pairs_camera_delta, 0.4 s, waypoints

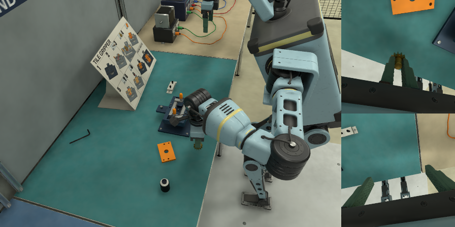R 181 -432 1302, 7 71 70, 30 -69 66, 110. L 103 109 1020, 7 70 71, 12 -71 69, 15. Base. Camera 880, -7 -71 -70

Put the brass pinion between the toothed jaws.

R: position x=+0 y=+0 z=+0 | L: position x=+2 y=-28 z=-11 rotation rx=+0.1 ry=+0.1 rz=-0.1 grip=-15 | base forward=+0 left=+0 turn_left=+0.0
